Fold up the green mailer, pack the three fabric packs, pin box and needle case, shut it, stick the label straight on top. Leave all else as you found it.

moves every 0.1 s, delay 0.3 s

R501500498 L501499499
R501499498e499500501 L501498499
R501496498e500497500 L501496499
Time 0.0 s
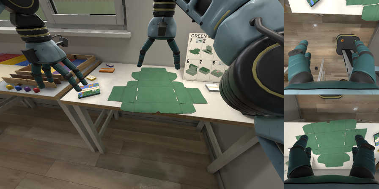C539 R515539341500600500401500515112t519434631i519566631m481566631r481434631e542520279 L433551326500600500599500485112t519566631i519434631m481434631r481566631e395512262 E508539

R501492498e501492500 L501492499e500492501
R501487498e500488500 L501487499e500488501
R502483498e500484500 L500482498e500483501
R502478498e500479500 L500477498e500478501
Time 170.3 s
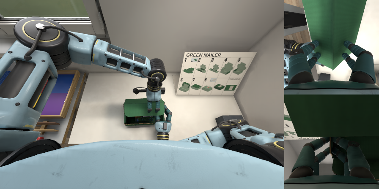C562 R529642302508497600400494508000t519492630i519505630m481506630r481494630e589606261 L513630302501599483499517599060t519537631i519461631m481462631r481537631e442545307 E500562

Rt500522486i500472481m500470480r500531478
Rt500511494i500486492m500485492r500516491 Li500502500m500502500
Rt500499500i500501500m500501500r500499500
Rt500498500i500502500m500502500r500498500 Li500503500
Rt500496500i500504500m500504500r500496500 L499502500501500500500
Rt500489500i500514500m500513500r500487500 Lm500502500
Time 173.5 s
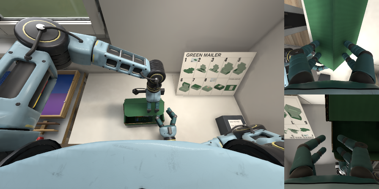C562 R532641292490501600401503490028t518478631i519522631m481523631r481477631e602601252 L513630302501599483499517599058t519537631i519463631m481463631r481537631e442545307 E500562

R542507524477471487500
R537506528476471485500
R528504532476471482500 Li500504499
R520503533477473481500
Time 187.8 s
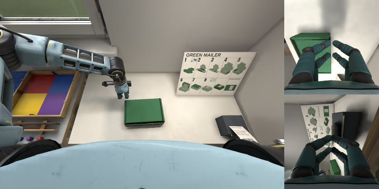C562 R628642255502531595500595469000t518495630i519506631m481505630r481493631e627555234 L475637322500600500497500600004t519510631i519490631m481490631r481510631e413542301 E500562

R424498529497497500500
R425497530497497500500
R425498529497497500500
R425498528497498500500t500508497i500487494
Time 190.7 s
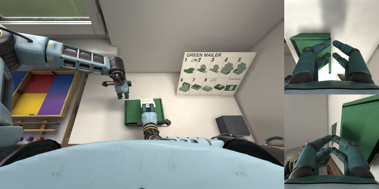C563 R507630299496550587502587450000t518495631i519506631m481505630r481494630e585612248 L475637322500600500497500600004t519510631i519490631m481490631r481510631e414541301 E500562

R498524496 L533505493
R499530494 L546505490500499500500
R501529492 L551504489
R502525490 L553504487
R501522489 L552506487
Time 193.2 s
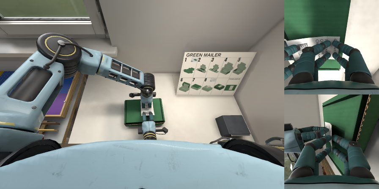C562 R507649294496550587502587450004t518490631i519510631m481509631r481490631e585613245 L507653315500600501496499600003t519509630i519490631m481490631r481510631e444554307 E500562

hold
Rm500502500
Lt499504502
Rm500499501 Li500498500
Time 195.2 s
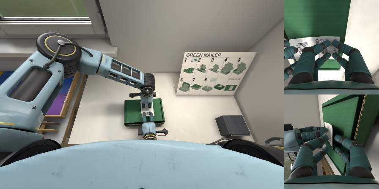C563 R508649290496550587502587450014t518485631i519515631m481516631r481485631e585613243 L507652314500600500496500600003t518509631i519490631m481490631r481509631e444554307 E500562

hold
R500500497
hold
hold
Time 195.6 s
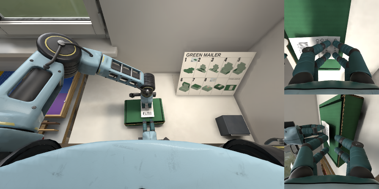C562 R508648281496550587502587450014t518485631i519515631m481515631r481485631e586613239 L507652315500600501496499600004t518510631i519490631m481490631r481510631e444554307 E500562

R516500503499500500500 L499499497
R534499506498500500500 L499492492t500507502
R550497508497500499500 L500489481t500506502
R557496508497500499500 L501489470t500500499r500500499
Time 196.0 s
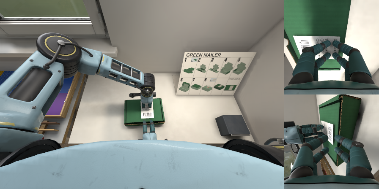C562 R508648281496550587502587450014t518485631i519515631m481515632r481485631e587613239 L507652314500600501496499600004t518510631i519490631m481490631r481510631e444554307 E500562

R560496507497501499500 L501492462t500495498r500498498
R560496508497501500500e550452505 L501497462
R559498507497501500500e545449504 L500504472t500496499
R557500505 L500510485
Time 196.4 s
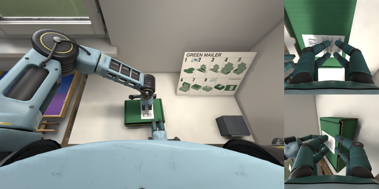C563 R525647282496553584503585447014t518485631i519515631m481515632r481485631e604601239 L507649307500600500496500600009t518515633i519490631m481490631r481512632e443551306 E500562

R550500505498501499500 L500514494
R540499505498501499500 L500515497
R525499504 L499510498
hold
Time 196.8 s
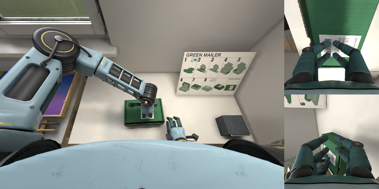C563 R545647285496556583502583444014t518485631i519515631m481515632r481485631e618584240 L507651299500600500496500600004t518510631i519490631m481490631r481510631e445552307 E500562

L498505498
Lr500500501
hold
Lt500501501
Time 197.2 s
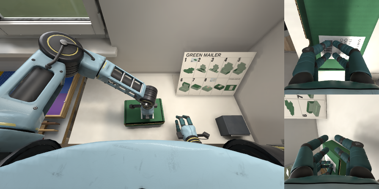C562 R554647286497558582502582442014t518485631i519515631m481515632r481485631e621577240 L507653299500600500496500600004t518510631i519490631m481490631r481510631e445553307 E500562

hold
Lr500501501
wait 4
Rt500489500i500512500m500512500r500488501 L497492499t500515501i500486500m500488500r500515501
Rt500482500i500518500m500518500r500482501 L493480501t500530500i500472499m500477500r500529500
Rr500484500 L484475506499500500500t500528499i500477499r500529499
L473479510498500500500t500512499i500487500r500514499
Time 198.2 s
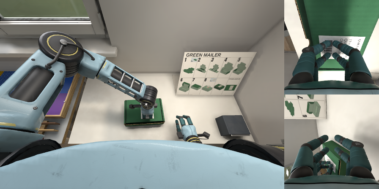C562 R554647286497558582502582442015t518484631i519515631m481516632r481485631e621578240 L507653299500600501496499600004t518510631i519490631m481490631r481510631e445553307 E500562

L457485514t500499500i500497500r500502500
Ri500502500 L445488518497500500500r500497500
Rr500499500 L437488520496500500500
L434488521496500500500
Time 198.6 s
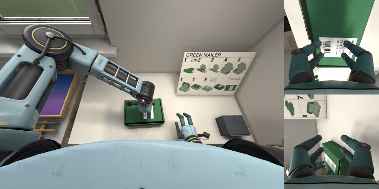C563 R554647286497558582502582442048t518467631i519532631m481532632r481468631e621578239 L501646301500600499496501600054t518537631i519466631m481468631r481536631e435547307 E500562

L433489521496500500500e439495477
R499500499 L436490521497500501500e443501474
L444492519497500501500e451508474
L455494516497500501500e465509479
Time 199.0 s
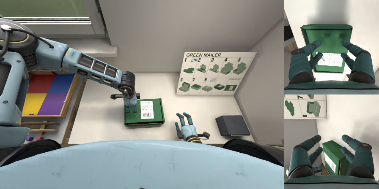C563 R554647286497558582502582442050t518467631i519533631m481533632r481467631e621577239 L480642308501600495496505600051t518533631i519467631m481467631r481534631e415543301 E500562

L472497510
L486499504
hold
hold
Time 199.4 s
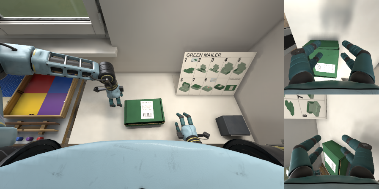C563 R554647286497558582502582442050t518467631i519533631m481533632r481467631e621578240 L462639315501600491496509600051t518533631i519467631m481467631r481534631e401546294 E500562

hold
hold
hold
hold
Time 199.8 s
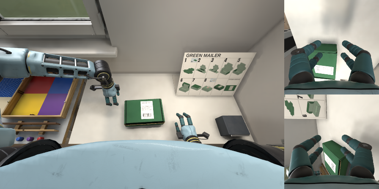C563 R554648286497558582502582442050t518467631i519533631m481533632r481467631e621578239 L460640315500600491496509599051t518533631i519467631m481467631r481534631e400546293 E500562

hold
hold
hold
hold
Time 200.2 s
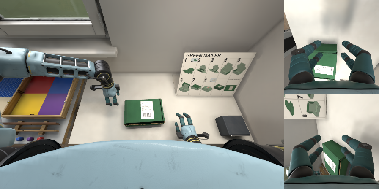C563 R554648286497558582502582442050t518467631i519533631m481533632r481467631e621578239 L460640315500600491496509599051t518533631i519467631m481467631r481534631e400546293 E500562

hold
hold
hold
hold
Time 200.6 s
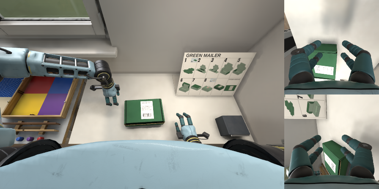C563 R554648286497558582502582442050t518467631i519533631m481533632r481467631e621578239 L460640315500600491496509599051t518533631i519467631m481467631r481534631e400546293 E500562

done
